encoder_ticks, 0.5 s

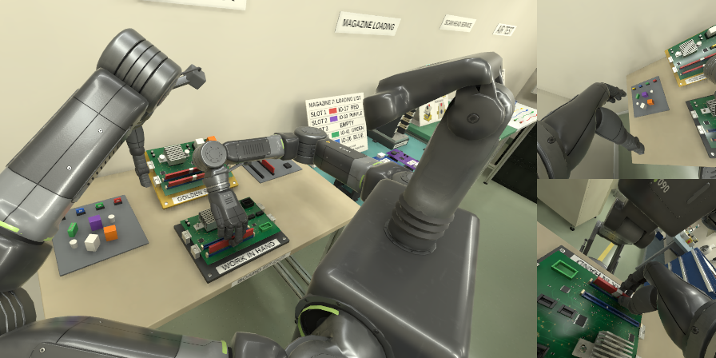R joints 83 25 -84 93 122 -95 -94, 346 -49 65, -7 4 -100, -96 28 8, 1, tips 15 38 125, 24 53 126, 6 53 125, -10 43 56, -22 42 51. L joints 102 36 -57 108 72 -110 63, 462 143 323, 0 0 -100, -100 0 0, 96, tips 15 12 123, 21 -106 124, 4 -106 125, -13 -107 122, -28 -104 102. Torso joints 271. Camera 53 357 638, 39 -71 -59, -80 -58 16
2993,2330,1089,3105,3438,969,977,1,15,38,125,24,53,126,6,53,125,-10,43,56,-22,42,51,3206,2458,1398,3281,2868,792,2759,96,15,12,123,21,-106,124,4,-106,125,-13,-107,122,-28,-104,102,271

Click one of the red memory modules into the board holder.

2982,2329,1085,3100,3427,973,968,0,20,74,106,19,34,117,5,36,115,-10,43,56,-21,41,52,3205,2458,1397,3279,2867,792,2758,96,15,12,123,21,-106,124,4,-106,125,-13,-107,122,-28,-104,102,271
